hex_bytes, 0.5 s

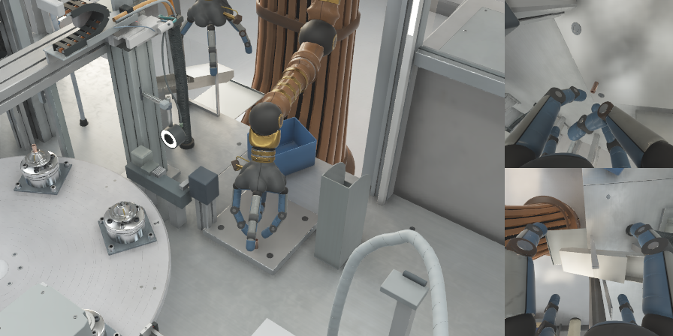R -127 1045 1684, 0 100 0, -100 0 -7, 195, tips 0 -110 179, 109 0 179, 0 109 179, -109 0 179. L 5 1195 1084, -8 87 -49, 14 50 86, 59, tips 0 -31 131, 20 0 179, 0 -110 179, -21 0 179. Camera 1280, 0 67 74, 100 1 0

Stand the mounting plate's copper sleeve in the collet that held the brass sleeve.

80080080080080080000080080080080080080080080080080080080080F8AE934800800800B32800801818800800800800800800800800800
